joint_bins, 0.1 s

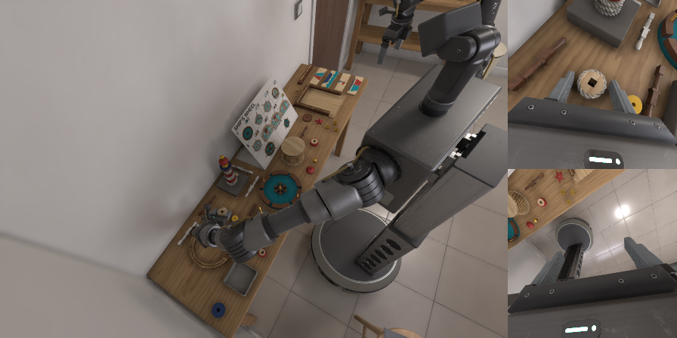R joints 157 52 -125 137 -78 41 167, 340 -348 450, 0 0 -100, 0 -100 0, 110. L joints 52 62 -98 55 -12 45 -132, 518 531 19, 42 -60 -68, -82 -57 0, 64. Torso joints 825. Base. Camera -28 619 1118, 47 -28 -84, -67 -73 -14

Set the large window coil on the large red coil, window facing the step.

128 128 128 128 128 128 128 255 128 128 128 128 128 128 128 87 128 128 128 128
